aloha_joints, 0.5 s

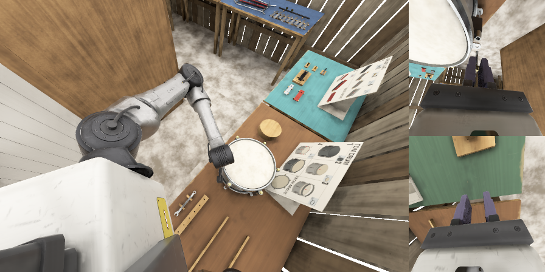R joints 26 1 -147 126 -147 95 -50, -151 -108 133, -28 -24 -93, -45 89 -9, 27. L joints 61 49 -102 134 -140 99 -34, 328 230 227, 20 30 -93, -82 57 1, 10. Torso joints 759. Base. Head 70 64. Camera 182 58 867, 15 41 -90, 94 -35 0
[1.058, 0.852, -1.778, 2.343, -2.440, 1.721, -0.597, 0.10, 0.452, 0.018, -2.562, 2.204, -2.561, 1.656, -0.880, 0.29, 0.759, 0.000, 0.000, 0.000, 1.215, 1.120]

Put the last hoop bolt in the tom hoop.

[1.041, 0.849, -1.788, 2.317, -2.468, 1.697, -0.602, 0.00, 0.452, 0.018, -2.562, 2.203, -2.561, 1.656, -0.880, 0.29, 0.759, 0.000, 0.000, 0.000, 1.214, 1.120]
